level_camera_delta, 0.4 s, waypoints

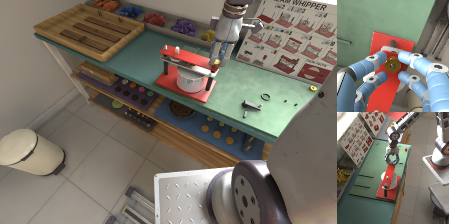R 173 347 455, -2 100 1, -21 1 -98, 16, tips 19 -16 147, 18 16 147, -18 16 147, -18 -16 147. Head -5 56. Camera 534, 0 83 55, 100 0 0

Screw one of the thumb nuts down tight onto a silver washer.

R501501500500500500494t500505500i500496500m500495500r500503500
